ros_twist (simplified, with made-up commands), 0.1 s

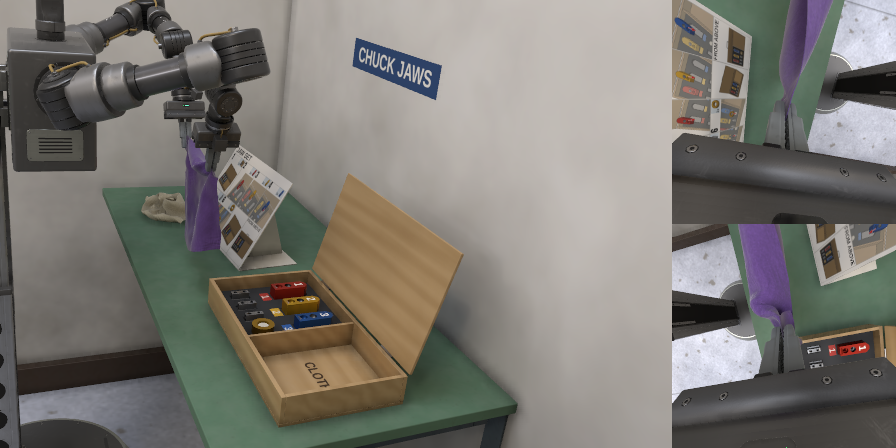R 417 -111 356, -1 34 -94, 100 2 0, 3. L 414 158 339, 2 -34 -94, -100 -1 -1, 2. Base. Camera -34 -1774 880, 42 84 -35, 91 -40 12

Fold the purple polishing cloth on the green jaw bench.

right_twist: {linear: {x: 0.004, y: -0.006, z: -0.002}, angular: {x: 0.00, y: 0.00, z: 0.00}}
right_gripper: {position: 0.000}
left_twist: {linear: {x: 0.000, y: 0.000, z: 0.000}, angular: {x: 0.00, y: 0.00, z: 0.00}}
left_gripper: {position: 0.000}
cmd_vel: {linear: {x: 0.000, y: 0.000}, angular: {z: 0.00}}
